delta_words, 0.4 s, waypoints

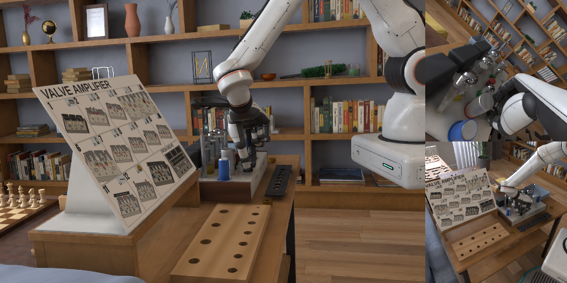R 83 312 1197, 10 99 -2, 22 0 98, 16, tips 20 47 176, 34 84 178, 8 83 177, -14 61 80, -31 60 72. Base. Camera 1178, -1 20 98, 100 6 0

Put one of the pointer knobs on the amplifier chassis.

R left 1 tipaway 0 open 7t500496500i500503500m500503500r500500500l501499501 B500500500
